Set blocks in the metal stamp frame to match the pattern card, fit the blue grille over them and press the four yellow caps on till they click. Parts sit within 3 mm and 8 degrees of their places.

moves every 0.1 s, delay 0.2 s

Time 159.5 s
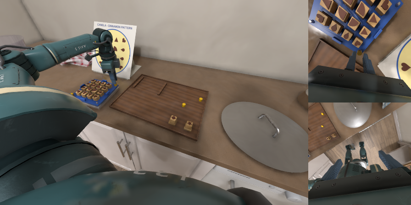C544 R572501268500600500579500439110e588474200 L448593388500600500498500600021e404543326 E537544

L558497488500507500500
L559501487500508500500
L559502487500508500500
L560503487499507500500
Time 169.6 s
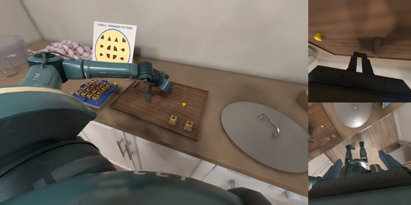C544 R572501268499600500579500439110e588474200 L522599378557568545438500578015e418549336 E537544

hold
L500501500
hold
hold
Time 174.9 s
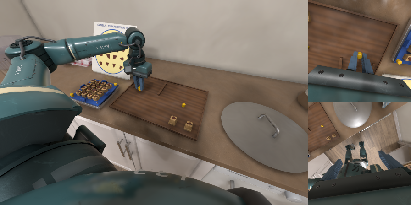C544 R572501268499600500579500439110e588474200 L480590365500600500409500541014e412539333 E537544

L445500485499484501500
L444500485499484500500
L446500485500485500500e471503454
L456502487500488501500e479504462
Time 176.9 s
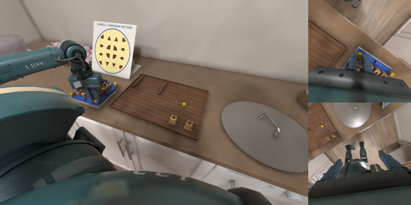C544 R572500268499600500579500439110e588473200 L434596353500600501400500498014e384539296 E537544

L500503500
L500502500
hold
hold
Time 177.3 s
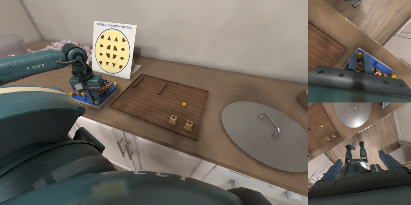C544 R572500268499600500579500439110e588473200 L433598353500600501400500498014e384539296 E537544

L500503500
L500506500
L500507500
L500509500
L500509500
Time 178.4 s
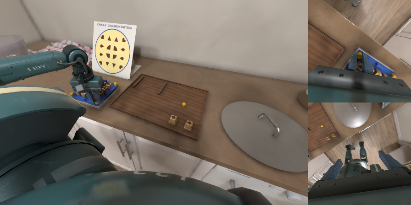C544 R572500268499600500579500439110e588473201 L433599353499600501400499498014e384539297 E537544

L500499500
L500498500
hold
hold
L500498500500500500510
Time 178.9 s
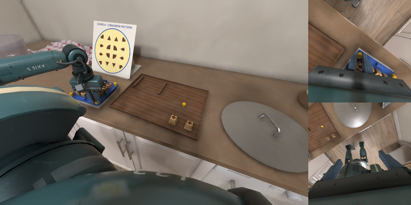C544 R572500268499600500579500439110e588473200 L434599353500600501400500498014e384539296 E537544

L500498500500500500506
hold
hold
L500493500
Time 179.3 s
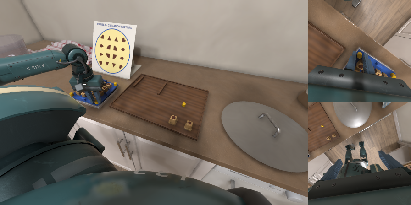C544 R572500268500600500579500439110e588473201 L433598353500600501400500498020e384539296 E537544

L501479500e500503501
L515474500e505504509
L537480500
L554491501500501500509
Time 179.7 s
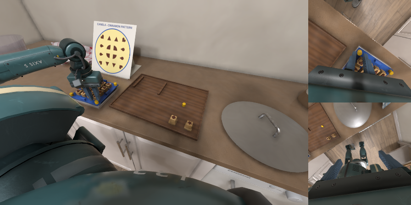C544 R572500268500600500579500439110e588474201 L434593353500600501400500498020e384540296 E537544

L560499501
L562502501500502500500
L562503501
L563503501499501500500
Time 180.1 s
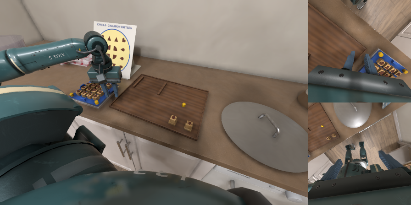C544 R572500268500600500579500439110e588474200 L457589353500600501400500499029e391540311 E537544

Re500499500 L562503501e546497542
L562503501500501499500
L562502501501502499500
L562503501
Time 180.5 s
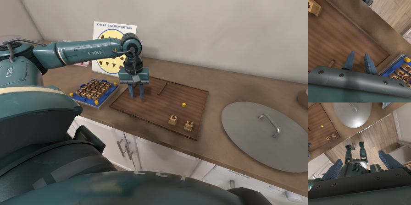C544 R572501268500600500579500439110e588474200 L484591353499600500400499501029e410540331 E537544

L562503501500501500500
L562503501500501500500
L562503501500501499500e560499512
L555505501500501499500e552499506
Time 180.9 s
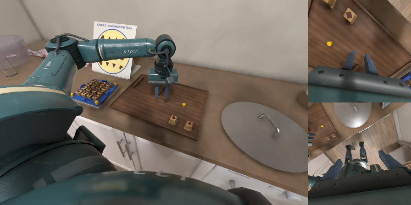C544 R572501268500600500579500439110e588474200 L512592353499600500400499503029e434540344 E537544

L543507501501501499500
L528508501
L515507501
L506505501
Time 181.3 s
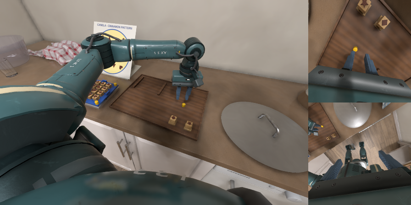C544 R572501268500600500579500439110e588474200 L533594353499600500400499505029e457540347 E537544

hold
L500501501
hold
hold
hold
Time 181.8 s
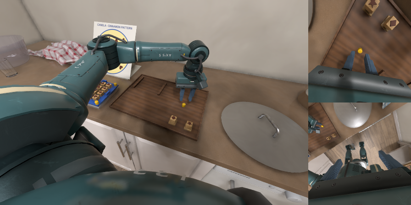C544 R572501268499600500579500439110e588474200 L536596353500600501400500505029e461541347 E537544

L499508500499501500500
L498516499
L498519499
L500516499
L500511500
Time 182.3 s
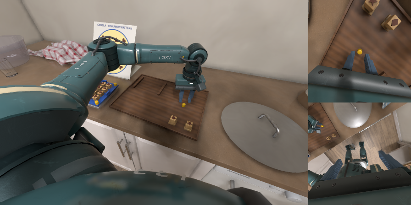C544 R572501268499600500579500439110e588474200 L536600353500600500400500505029e461542347 E537544

L500505500500500500479
hold
L500500500
hold
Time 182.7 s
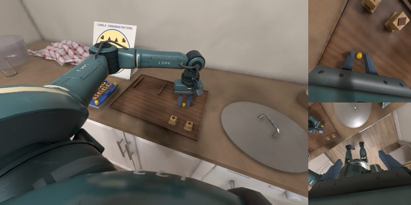C544 R572501268499600500579500439110e588474200 L536605353500600500400500505028e461545347 E537544

hold
hold
L500498500
L500487500
L498473501
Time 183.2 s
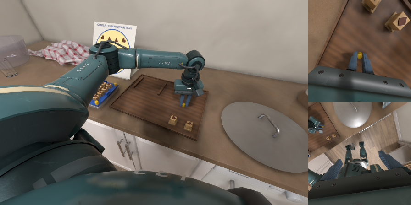C544 R572501268499600500579500439110e588474200 L536605353500600500400500505015e461545347 E537544

L486466506
L471467511
L457479517500499500500
L449493520
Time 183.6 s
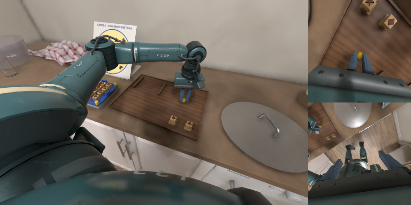C544 R572501268499600500579500439110e588474200 L533595354500600500400500505015e458541347 E537544

L445500521
L444500521499499501500
L444500522
L445500522500499500500e460499484
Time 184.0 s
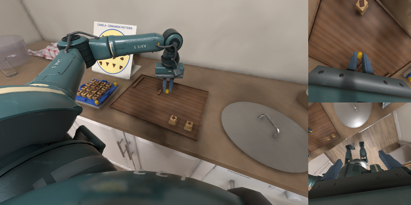C544 R572501268499600500579500439110e588474200 L512590362500600500400500504015e439539345 E537544

L445500521e463498483
L445500521500499500500e466499482
L444500521500498501500
L444500522
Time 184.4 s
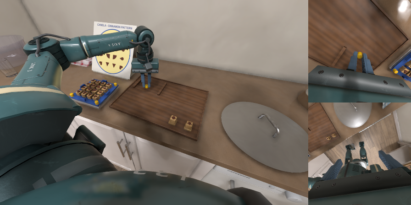C544 R572501268499600500579500439110e588474200 L488590372500600499400500503015e421539338 E537544

L445500522
L445500521501499500500
L444499521
L444499522500499500500
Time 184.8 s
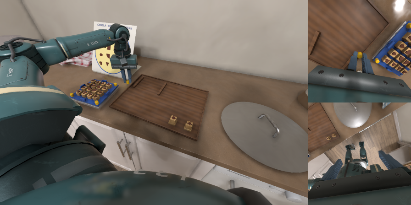C544 R572501268499600500579500439110e588474200 L464590382500600499400500501015e409539331 E537544

L445500522500499501500
L445500521
L444500521501499501500
L446500521
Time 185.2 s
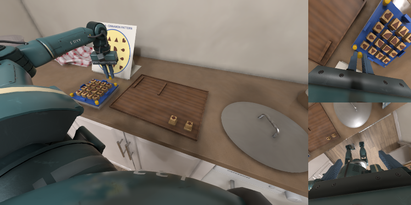C544 R572501268499600500579500439110e588474200 L440590391500600499400500500015e403540326 E537544

L456502518
L468504513500499501500
L480504508
L490503505
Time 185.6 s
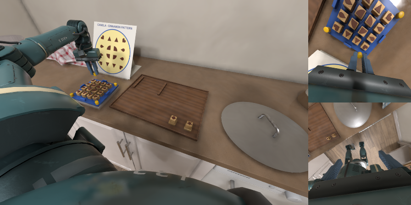C544 R572501268499600500579500439110e588474200 L418590400500600499400500499015e404540326 E537544

L496503502
L499504501
hold
hold
